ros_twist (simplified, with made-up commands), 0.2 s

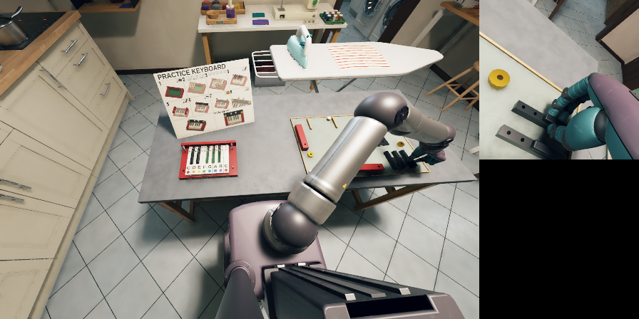R 308 -663 39, -1 -4 -100, -2 -100 4, 6, tips 15 37 125, 24 57 126, 6 58 125, -10 40 62, -21 40 56. Base. Head -4 60. Camera 8 146 666, 50 -4 -87, -8 -100 0

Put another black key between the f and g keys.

twist: {linear: {x: 0.004, y: 0.000, z: 0.123}, angular: {x: 0.00, y: 0.00, z: 0.00}}
gripper: {position: 0.000}
thumb: {thumb_x: 0.000, thumb_y: 0.000, thumb_z: 0.000}
index: {index_x: 0.000, index_y: 0.000, index_z: 0.000}
middle: {middle_x: 0.000, middle_y: 0.000, middle_z: 0.000}
ring: {ring_x: 0.000, ring_y: -0.001, ring_z: -0.008}
little: {little_x: -0.003, little_y: 0.002, little_z: -0.008}
cmd_vel: {linear: {x: 0.000, y: 0.000}, angular: {z: 0.00}}
head: {pan: 0.00, tilt: 0.00}
